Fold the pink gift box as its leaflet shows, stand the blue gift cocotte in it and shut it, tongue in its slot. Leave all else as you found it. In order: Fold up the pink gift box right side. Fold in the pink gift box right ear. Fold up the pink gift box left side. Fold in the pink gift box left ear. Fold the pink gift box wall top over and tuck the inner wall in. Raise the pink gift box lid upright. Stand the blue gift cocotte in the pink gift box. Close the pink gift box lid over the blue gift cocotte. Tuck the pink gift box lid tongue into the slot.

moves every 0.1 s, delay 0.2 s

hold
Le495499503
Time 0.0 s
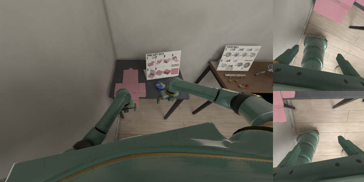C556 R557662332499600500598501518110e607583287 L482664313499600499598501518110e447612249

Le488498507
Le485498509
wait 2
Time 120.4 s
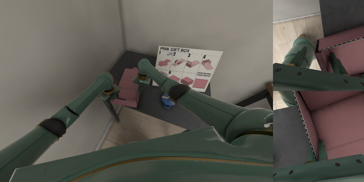C556 R506651347489594467405500531004e549588303 L459646324498600497568504574060e417597268

L505501500500482501500
L505501500500482501493e507504498
L506501501500482500500
L505501501499483500494
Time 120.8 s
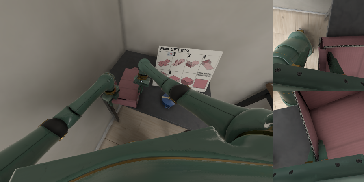C556 R506651347489594467405500532004e549588303 L461646324498600497545504589046e419598268

L504501502499489500500
L502501503500496500494
R504509500 L502501504500500500500
L501501503499501500495
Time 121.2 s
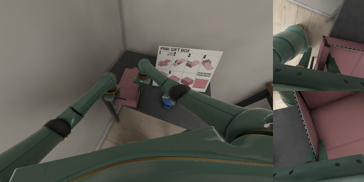C556 R506651347489594467405500532004e549588303 L463646324498600496526504597034e422599268

L502501504
L501501503
R504509500500503499500
hold
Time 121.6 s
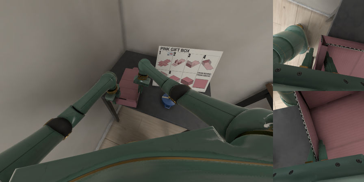C556 R506651347488594467405499532004e550588303 L463647326498600496526505596029e423598269

hold
L501500503501499499495
L502500505502498498492
L501501504501498499495
hold
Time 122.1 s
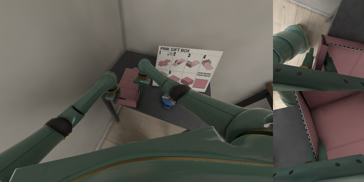C556 R506651347488594468405499532004e550589303 L463646326499600497525503597021e423598269

L500501501500500500500
L500500500500500500494
hold
hold
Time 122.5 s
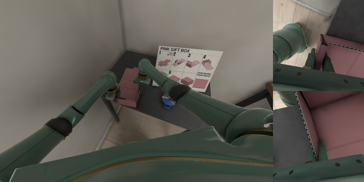C556 R506651348488594468405499532004e550589303 L463647327500600498524502597020e423598269

L501501501
L501501501500500500495
hold
L501501500499500500500
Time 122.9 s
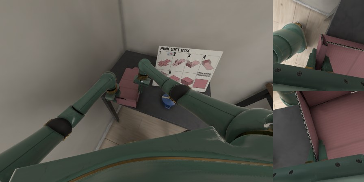C556 R506651348488594468405499532004e550589303 L464647327500600498524502597014e423598268

hold
L501500500499500500492
hold
hold
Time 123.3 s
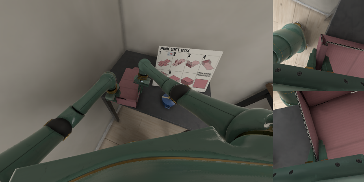C556 R506651348488594468405499532004e550589303 L463647327500600499524501597013e423598268

hold
hold
hold
L501501500499500500507
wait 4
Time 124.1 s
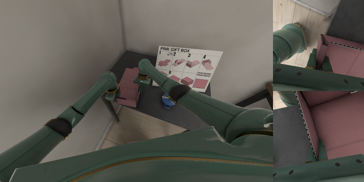C556 R506651348488594468405499532004e550589303 L464647327500600499524501597013e423598268

L501502500
L501504500
L501505500
L501506500
L501507500
L501508500
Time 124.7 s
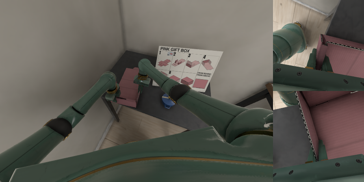C556 R506651348488594468405499532004e550588303 L464647327500600499524501597013e423599268

L501509500
R504510499 L501511500
L501512499
L501513499
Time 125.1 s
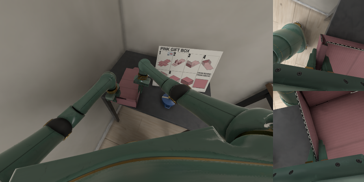C556 R506651348488594468405499532004e549588303 L464647327500600499525501597013e423599269

L501514499
L501515499
R504511500
L501500502
L500495501
hold
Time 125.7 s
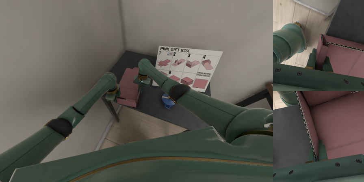C556 R506651348488594468405499532004e549588303 L464648327500600499525501597014e423599269

hold
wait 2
L499500499499499499507
R504510499 L499502499
R504509499 L498503499
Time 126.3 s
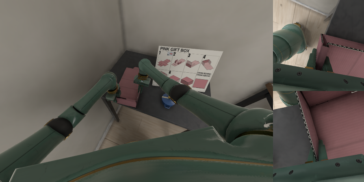C556 R506651348487594468405498532003e549588303 L464647327499600499525502597013e423598269

L498503499
L499503499
L499504499
L499505499
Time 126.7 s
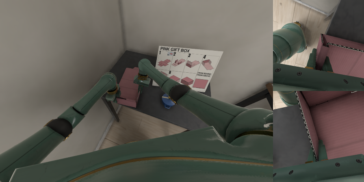C556 R506651347488594468405499532004e550589303 L464648327501600498525501597014e423599268

L499506499
L499507499
L499508499
L499510498
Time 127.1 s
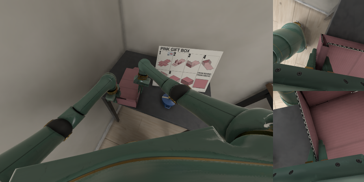C556 R506651348489594468405500532004e549588303 L464648327501600499524501597014e423599268

L499511498499499501507
L499510498
R504510499 L499509498
hold
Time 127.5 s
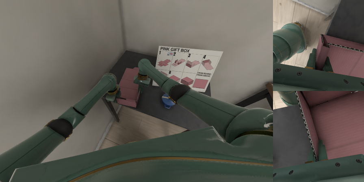C556 R506651348489594468405500532004e549588303 L464650327500600499525501597014e423599268

R504509499 L499508498
hold
hold
hold
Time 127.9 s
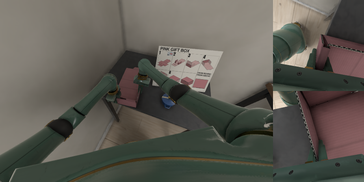C556 R506651348489594468405500532003e549588303 L464650327500600499525501597014e423599268

hold
L499503497498500500514
L499501497498501501504
L498501498500501505500
L497500501502500511500
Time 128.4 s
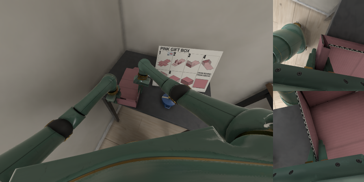C556 R506651348488594468405499532003e549588303 L463651326500600498525502597028e423599267

L496500501502500513500
L497500500502500513500
L497501500503499513500
L497501500503499513500
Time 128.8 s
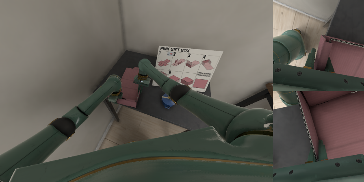C556 R506651348488594468405498532003e550589303 L463650327486599501526502597019e426599269

L497500501501500508500
hold
hold
hold
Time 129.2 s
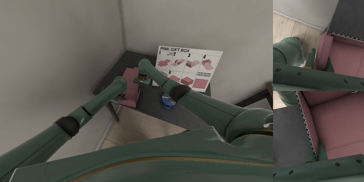C556 R506651348488594468405498532003e550589302 L463650327472596505525502597019e430599270

L499501500
L499503500
L499504500
L499504499
L499504499500500502500
L499506499
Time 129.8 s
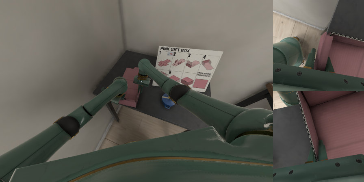C556 R506651348489594468405500532003e550589303 L463651327473596505525502597018e430599270

L500506499
L500506499
L499506498
L499506498
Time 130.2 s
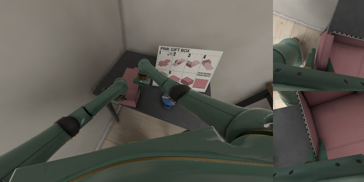C556 R506651348489594468405499532003e550588303 L463652327471596506525502597018e430599270

L499508498
L499509499
L499510499
L499510499
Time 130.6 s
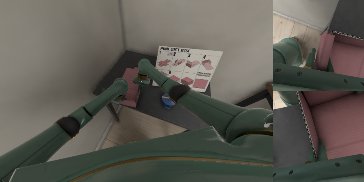C556 R506651348489594468405499532003e549588303 L463653327472596506526501597018e430599270

R504510499 L498511499
hold
hold
R504509499499503500504 L498506499
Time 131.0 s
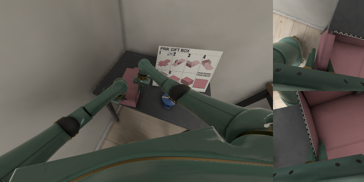C556 R506651348489594468405500532003e549588303 L463653327473596506526501597018e430599270

R504507499499502499500 L499501499
R504506500499501499500 L500497499
R503505500499501499520 L500493500
R503504500 L501490501
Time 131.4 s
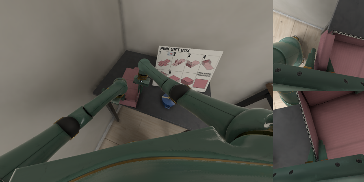C556 R506651347489594468405500532003e549588303 L463652327473596505525502597018e430599269

L501489500500500501503
R500499499500500500500 L501489499
L500490499500499500500
L500494500
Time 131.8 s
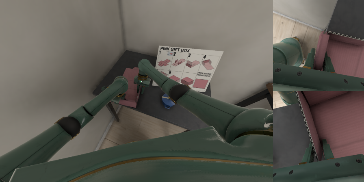C556 R507652347489594467405501532023e549588302 L464648326471596505525502597021e431599269

hold
L500500500
L500500500500500500495
hold
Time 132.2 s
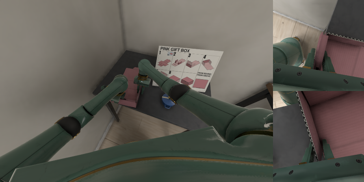C556 R507652347489594467405501532023e549588302 L464646326471596505525502597021e431599269

L500500500500500500495
hold
L500500499500500500496
hold
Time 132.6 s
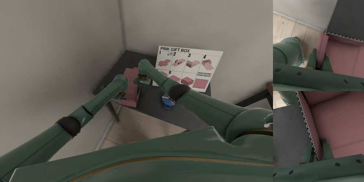C556 R507652347489594467405501532023e549588302 L464646327472596505525502597014e431599269

R500498500 L500500499500500500496
R502488502 L500500499500500500504
R503478505
R504474505
R503474505
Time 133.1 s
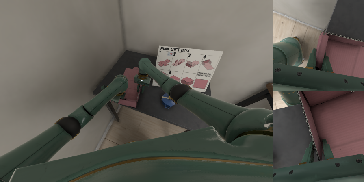C556 R507649348489594467405501533023e550588302 L464646326472596506525501597013e431599269

R502474505
R502474505
R502474505
R502476504
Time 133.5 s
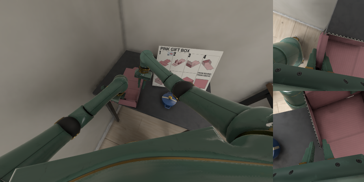C556 R508638350489594467405501532023e552586305 L464646326472596506525501597013e431599269

R501485503
hold
hold
hold
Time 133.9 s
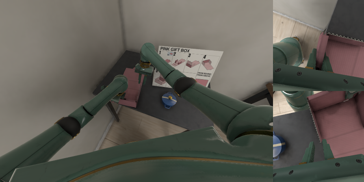C556 R509630352489594467405501533023e553582307 L464646326472596506525501597013e431599269

R501497500500507501500 L500499499
R503495500501514501497 L500497499500500500500
R504495501501517501500 L500496499502500500500
R503496501500517502500 L499495500503501499500
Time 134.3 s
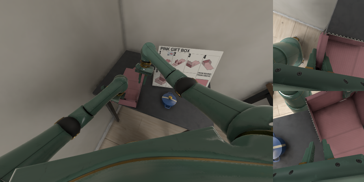C556 R510629352485594469409500542020e556583307 L464646326472596506525502597013e431599269

R503495501500517502500 L498497500503501499500e491499499
R503496501501517501497 L498498501503501499500
R504496502501517501500 L498498502503501499500
R504497502500517501500 L498499502502502499500
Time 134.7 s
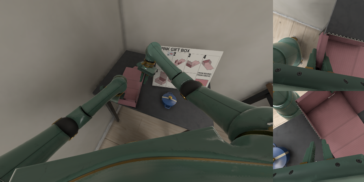C556 R511627353477594474421498562017e561585305 L463645326472596509526498597013e429599269

R503497503500517502500 L496500503502502500500
R503497503501516502497 L495500505502502500500
R503497503501516501500 L495499505501503499500
R504498503501517501500e507507492 L494499505501503499500
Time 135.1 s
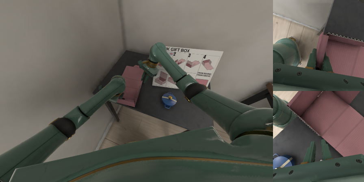C556 R513626354469593482440496580014e567588303 L462645328473596513528495596013e426599268

R503498503501517501500e506508491 L493499506502503499500
R503498503501517501497 L493500506502504499500
R503499503500517502500 L493500507502504499500
R503499504500517502500 L493499507502504500500
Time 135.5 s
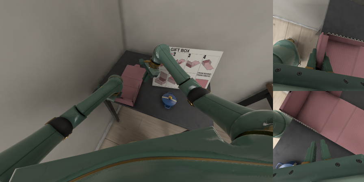C556 R514625356465593492462494592011e570591300 L459645330475596516533493594013e423598269

R504499504501516501500 L493499507503504499500
R504499504501516501500 L493499507503504499500
R503499504501517501500 L493499507502504499500
R503499505501517501497 L492499507502504499500
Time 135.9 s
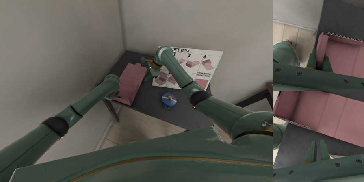C556 R516625358462592503490492599011e574594296 L455645334478595521539489591013e419597269

R503499505501516501500 L491499507503504499500
R502498505501516501500e499507493 L492500507503504499500
R502499505501517502500 L492500507503504499500
R502500504501517502500 L492499508503504498500
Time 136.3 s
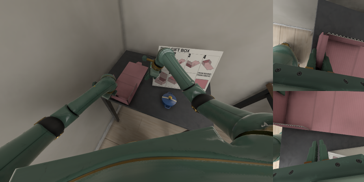C556 R518624360462592513513491599007e575595294 L452645337480595525544486589013e416596268

R503499505501517501500 L493499507502505498500
R502499505500516502500 L493499507502505499500
R501500505499516504503 L493499507503504499500
R500500505499515507503 L492500506503503498500
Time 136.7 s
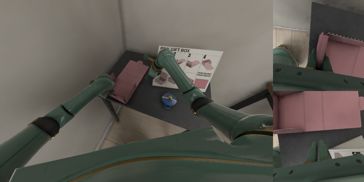C556 R519624362465590524541491591007e575598291 L449644341484594530551482584013e412594268

R500500504499514509497 L493500506503503498500
R501500504498514509500 L493499506503504498500
R501501505498514508500 L493499506502504498500
R501502506498514508500 L494499505502503498500
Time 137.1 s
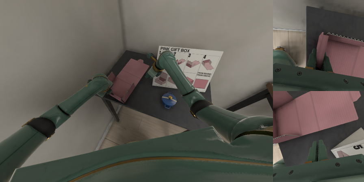C556 R519624364461587530558498581005e574600289 L446645343488593534554478581013e409593267

R502502506498515509500 L494499505503503498500
R502503505499515509500 L495499505503503498500
R501503505499514508504e493508490 L496499504502502499500
R500503506498514508504 L495499504502502499500
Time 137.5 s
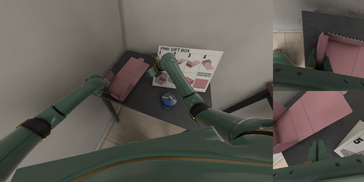C556 R520626367457582537576511564005e573603285 L443644346493592538558473577013e405592265

R500505506498514509500 L495500504502502498500
R501505506499514509500 L496500502502502498500
R502505506499515508500 L498499501
R501504507498515508497 L499499501502501499500
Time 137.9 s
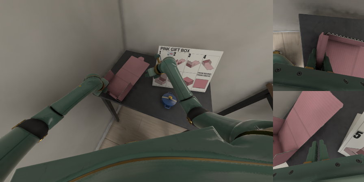C556 R520627369455578543585522549007e571605282 L441645348495591540559470575013e404592265

R501505507498514509500 L499500500502501498500
R501506506498514509500
R501505506499515509500 L500500499501500499500
R502505506499515508500 L500499500502500499500
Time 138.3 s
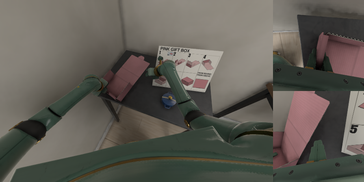C556 R520630372456574551590534528000e568607279 L440645348498591542560467573013e403592264

R501506506498514508500
R501506508498514508500 L500499499501500499500
R500507508498515509500
R500507507499515509500
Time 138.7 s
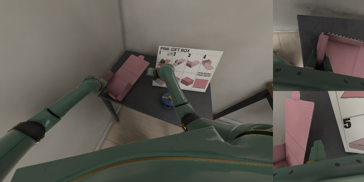C556 R521633375459570558588546507000e564609276 L440645348499590544560466572013e402592263

R501508507499515508500
R501508508498515508500
R500508508498514508500
R501507508499513508500
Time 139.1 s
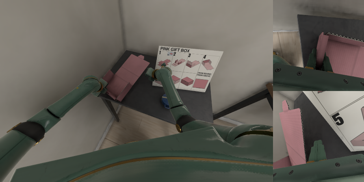C556 R521636378464567565581557486000e558610274 L440645348499590544560465572013e402592262

R501504504499508505500
R500501500500503502500
hold
hold
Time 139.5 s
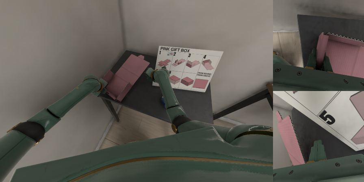C556 R521639381467565569572564473000e553610274 L440645348499590544560465572013e402592262

hold
hold
R496501503500500499500 L500499500501499499500
R492502507 L501498501
R490501508
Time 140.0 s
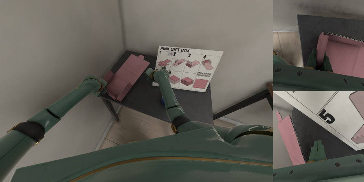C556 R521639381468565569572564474000e552611273 L440645348499590544559465572013e402592262

R490501507
R489501506
R490500506
R494497504
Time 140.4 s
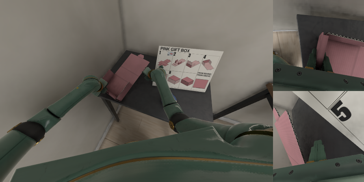C556 R516640384468565569572564473000e550609277 L441644348499589545559464573013e402592262

R498493501
R500494499 L500500500499500501500
R500496498 L501500500498500501500
R500497499 L501499500498500502500
